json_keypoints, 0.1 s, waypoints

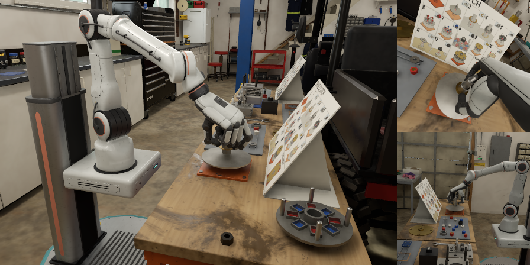R 520 -100 63, -1 14 -99, 99 -13 -2, 20, tips 24 38 154, 24 96 156, 9 63 93, -14 60 83, -30 58 75. Base. Camera 647 -954 419, -23 91 -33, 97 25 1
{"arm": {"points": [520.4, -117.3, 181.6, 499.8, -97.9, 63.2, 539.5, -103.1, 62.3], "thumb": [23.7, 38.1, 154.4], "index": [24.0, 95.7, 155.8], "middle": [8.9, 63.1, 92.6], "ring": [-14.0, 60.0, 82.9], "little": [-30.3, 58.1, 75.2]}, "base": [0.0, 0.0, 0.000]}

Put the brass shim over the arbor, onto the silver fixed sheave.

{"arm": {"points": [519.7, -117.1, 178.1, 506.6, -98.7, 59.5, 532.2, -102.0, 59.0], "thumb": [24.4, 41.9, 152.7], "index": [24.8, 92.2, 155.3], "middle": [8.9, 63.1, 91.8], "ring": [-14.1, 60.1, 82.9], "little": [-29.8, 58.1, 75.2]}, "base": [0.1, 0.1, 0.000]}
